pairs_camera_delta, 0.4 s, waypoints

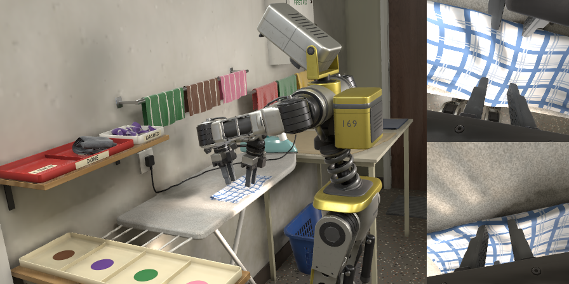R 68 149 1914, 27 95 12, 53 -25 81, 30. L 143 155 1867, -10 93 36, 53 -25 81, 30. Base. Camera 1513, -10 -97 -24

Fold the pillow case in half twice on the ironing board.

R: position x=+2 y=+14 z=+3 | L: position x=-2 y=+11 z=+3 rotation rx=+0.3 ry=-0.1 rz=+0.4 | base forward=+0 left=+0 turn_left=+0.0
